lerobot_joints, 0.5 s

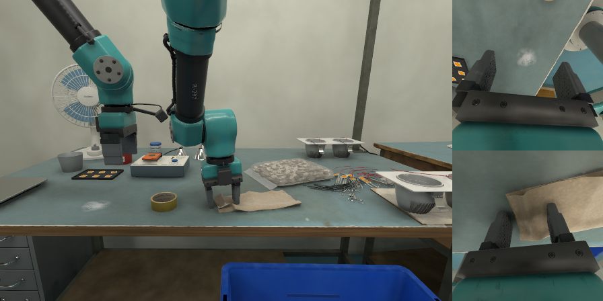R joints -22 65 86 -36 41 6, 691 17 15, 5 -5 -100, 71 -70 7, 56. L joints -7 34 119 -36 35 -17, 560 230 132, 0 0 -100, -82 -57 0, 90. Camera 223 -285 277, 82 52 -23, 53 -85 1
{"right_j1.pos": -22.0, "right_j2.pos": 65.0, "right_j3.pos": 86.4, "right_j4.pos": -35.5, "right_j5.pos": 40.6, "right_j6.pos": 6.1, "right_grip.pos": 59, "left_j1.pos": -6.7, "left_j2.pos": 33.9, "left_j3.pos": 118.9, "left_j4.pos": -36.2, "left_j5.pos": 35.3, "left_j6.pos": -17.1, "left_grip.pos": 96}

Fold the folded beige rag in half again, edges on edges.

{"right_j1.pos": -21.2, "right_j2.pos": 65.3, "right_j3.pos": 84.9, "right_j4.pos": -35.3, "right_j5.pos": 41.3, "right_j6.pos": 4.8, "right_grip.pos": 59, "left_j1.pos": -6.7, "left_j2.pos": 33.9, "left_j3.pos": 118.9, "left_j4.pos": -36.2, "left_j5.pos": 35.3, "left_j6.pos": -17.1, "left_grip.pos": 96}
